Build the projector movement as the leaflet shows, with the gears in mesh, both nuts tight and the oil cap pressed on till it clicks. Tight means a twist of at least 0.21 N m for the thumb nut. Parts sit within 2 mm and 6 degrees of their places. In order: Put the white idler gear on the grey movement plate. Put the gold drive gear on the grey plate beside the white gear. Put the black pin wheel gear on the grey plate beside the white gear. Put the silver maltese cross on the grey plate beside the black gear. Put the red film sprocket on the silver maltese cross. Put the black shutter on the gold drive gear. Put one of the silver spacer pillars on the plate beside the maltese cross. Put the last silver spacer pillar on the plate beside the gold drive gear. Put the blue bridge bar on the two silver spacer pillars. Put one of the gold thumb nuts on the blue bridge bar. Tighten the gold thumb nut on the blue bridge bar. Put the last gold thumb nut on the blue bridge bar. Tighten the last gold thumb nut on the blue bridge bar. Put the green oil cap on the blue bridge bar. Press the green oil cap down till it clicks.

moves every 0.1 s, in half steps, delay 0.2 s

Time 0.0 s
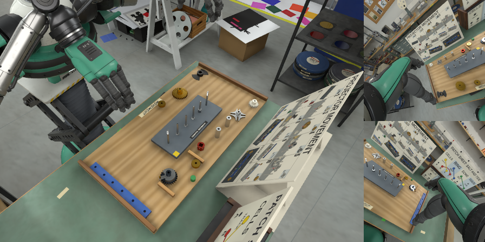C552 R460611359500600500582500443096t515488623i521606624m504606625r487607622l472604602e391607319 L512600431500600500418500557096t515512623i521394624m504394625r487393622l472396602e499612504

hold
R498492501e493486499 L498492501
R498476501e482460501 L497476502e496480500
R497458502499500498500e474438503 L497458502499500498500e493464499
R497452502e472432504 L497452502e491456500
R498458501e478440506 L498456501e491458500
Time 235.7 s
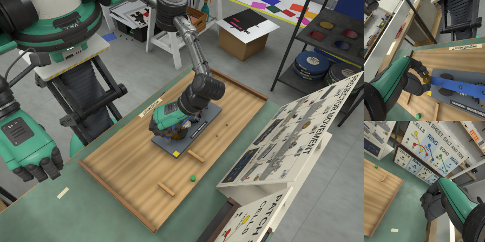C552 R439615311500600500571500430000t521544580i517548624m506544575r490540566l478538559e342595338 L491656362500600500600500505024t515474624i523434626m505435625r490457556l478458551e494604438

L500498503498392501500i500496500r500502507l501502505e558490608
L500498503498390501500m501499500l501501503
L498498501497398503500r500501503l500500502
L497498500497408503500r500500502l500500502e518460550
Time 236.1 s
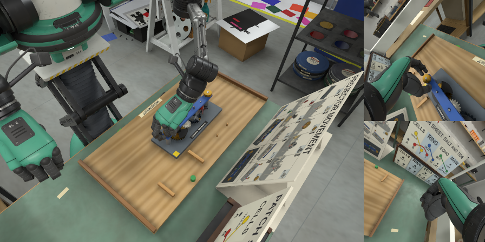C552 R440615311500600500571500430000t521544580i517548624m506544575r490540566l478538559e342595338 L492656363501600501573499568034t515478624i523428625m506429625r490460561l479461555e506604457

L500500500498414501500r500500502
L500500500500418500500r500500502
L500498500500418500500r500500502l500500502e499476498
L497498500500412500500
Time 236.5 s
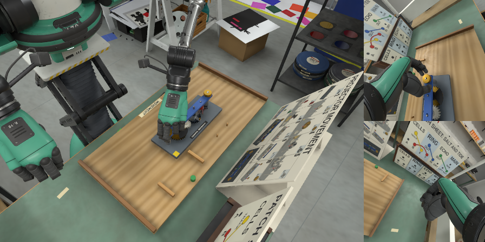C552 R439615311500600500571500430000t521544580i517548624m506544575r490540566l478538559e342595338 L492656363500600500516500599034t515478624i523428626m506429625r490460564l478461557e511596468

L499500498500404500500
L500500497499398498500
L502498499499392498500e473496429
L500498500502390499500
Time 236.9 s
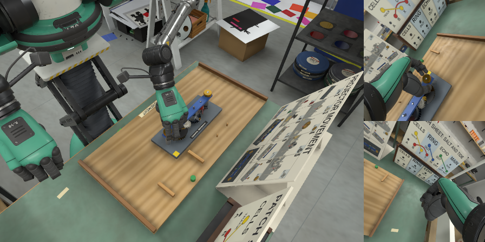C552 R440615311500600500571500430000t521544580i517548624m506544575r490540566l478538559e342595338 L491656363499600499453500588034t515478624i523428626m506429625r490460566l478461559e510592466

L500498500503388500500e454502413
L497502500503388500500
L499500498502388499500
L498502501503388500500e435526418
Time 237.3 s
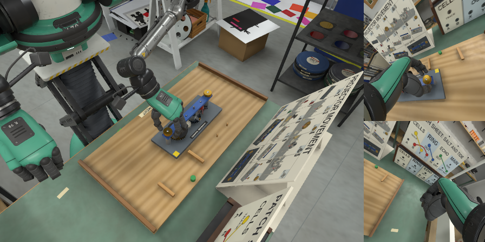C552 R440615311500600500571500430000t521544580i517548624m506544575r490540566l478538559e342595338 L492656363499600498404500529034t515478624i523428626m506429625r490460566l478461559e503592451

L497500503504388502500e429512424
L497500503504388502500e426510432
L497498503503390500500e421508436
L498502504503400500500e420498444
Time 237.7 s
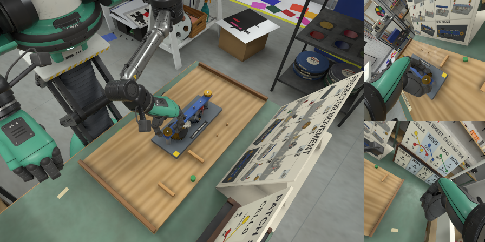C552 R440615311500600500571500430000t521544580i517548624m506544575r490540566l478538559e342595338 L492656363500600499413500451034t515478624i523428626m506429625r490460566l478461559e491596434

L498500501500416500500e422492453
L500496500500442500500
L500496500500474500500
L501500502500494500500
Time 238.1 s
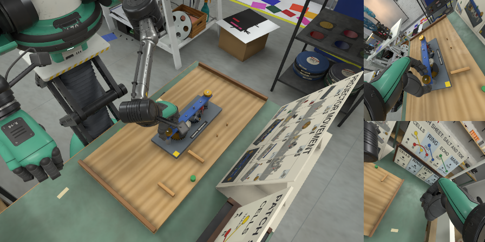C552 R440615311500600500571500430000t521544580i517548624m506544575r490540566l478538559e342595338 L491656363501600500463500407034t515478624i523428626m506429625r490460566l478461559e474596422

hold
hold
hold
Lt500497500i500504500m500502500
